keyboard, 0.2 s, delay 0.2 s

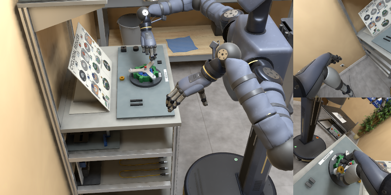R 7 948 1456, 1 100 0, 22 0 -98, 18, tips 15 29 124, 24 61 126, 6 62 125, -10 42 56, -22 42 51. L 120 717 814, 0 100 0, 100 0 3, 96, tips 15 12 123, 21 -106 124, 4 -106 125, -13 -107 122, -28 -104 102. Base. Camera 1053, -1 65 76, 100 2 0

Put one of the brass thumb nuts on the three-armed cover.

R> f2 x15
